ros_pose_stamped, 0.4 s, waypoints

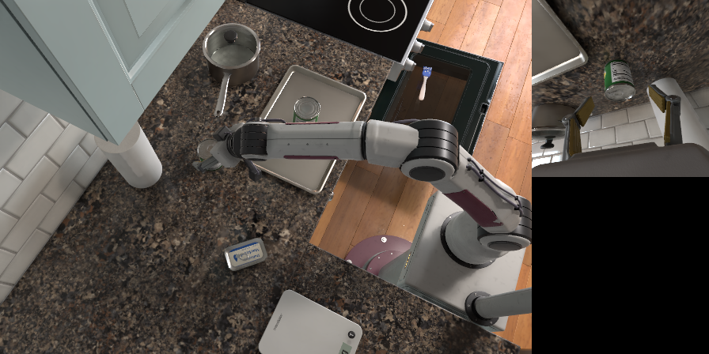R 768 136 101, 56 -10 -82, 18 98 0, 114. Camera 419 516 1083, 17 -35 -92, -89 -45 1
pose: {position: {x: 0.7680, y: 0.1364, z: 0.1007}, orientation: {x: 0.086, y: 0.950, z: -0.026, w: 0.299}}
gripper: {position: 0.1143}

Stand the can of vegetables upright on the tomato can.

pose: {position: {x: 0.7922, y: 0.1318, z: 0.0485}, orientation: {x: 0.086, y: 0.950, z: -0.026, w: 0.299}}
